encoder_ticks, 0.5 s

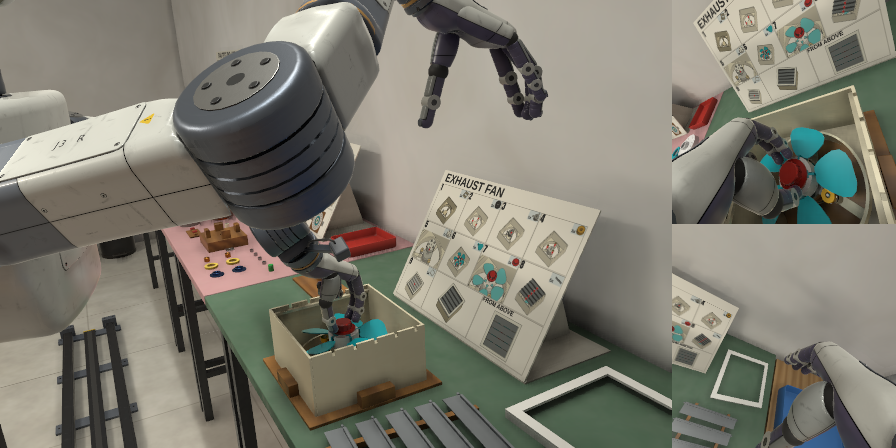R joints 100 29 -65 86 -114 99 -129, 623 -124 1260, 0 0 -100, 100 0 0, 96, tips 15 -12 123, 21 106 124, 4 106 125, -13 107 122, -28 104 102. L joints 74 32 -97 116 41 -104 125, 485 124 901, 0 -1 -100, -77 -64 0, 34, tips 15 -23 124, 23 -71 125, 7 -72 125, -10 -40 66, -22 -39 59. Torso joints 731. Base. Camera 353 -762 1346, 14 95 -29, 98 -17 -8
3186,2374,1308,3031,746,3173,577,96,15,-12,123,21,106,124,4,106,125,-13,107,122,-28,104,102,2891,2406,939,3371,2509,867,3470,34,15,-23,124,23,-71,125,7,-72,125,-10,-40,66,-22,-39,59,731,0,0,2048

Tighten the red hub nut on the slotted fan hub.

3185,2374,1308,3033,745,3173,578,96,15,-12,123,21,106,124,4,106,125,-13,107,122,-28,104,102,2897,2405,931,3369,2514,870,3470,23,15,-28,124,23,-67,125,7,-65,125,-10,-41,65,-21,-39,59,732,0,0,2048
